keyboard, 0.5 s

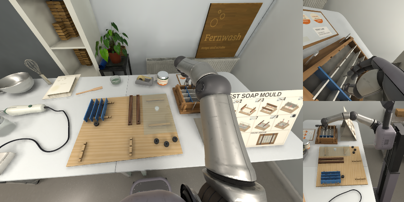R 259 441 521, 5 100 -2, 100 -5 6, 17, tips 12 24 105, 19 54 105, 5 54 105, -8 34 52. Base. Head -6 49. Camera 563, 0 75 66, 100 0 0

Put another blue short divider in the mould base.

> d1 r6 middle 0 1 1 ring 0 0 1 B 0 2 0.0
